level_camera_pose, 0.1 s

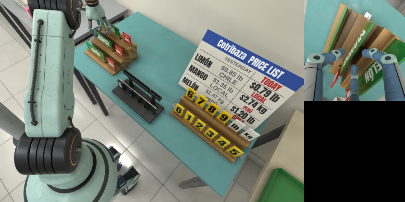R -267 577 765, 0 100 -1, 67 1 74, 41, tips 0 -31 147, 23 14 147, -23 14 147. Base. Camera 1561, 2 87 50, 100 -2 0
R433644441500600499567501574041t500500500i500500500m500500500 B500500500

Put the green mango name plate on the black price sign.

R433645442500600500567500574018t500512496i482489492m518489492
